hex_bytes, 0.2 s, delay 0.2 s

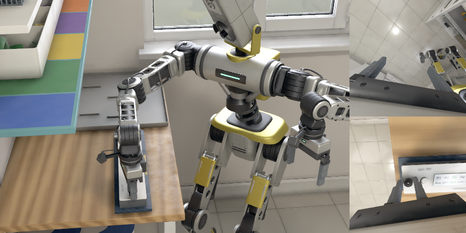R -137 1010 1265, 0 100 0, -29 0 96, 29. L 366 876 1193, 0 100 0, -52 0 85, 110. Base. Camera 1075, 0 51 86, 100 1 0

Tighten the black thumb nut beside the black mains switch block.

7FE7F57FB81E7FA306BBC800800800800800800000800800800
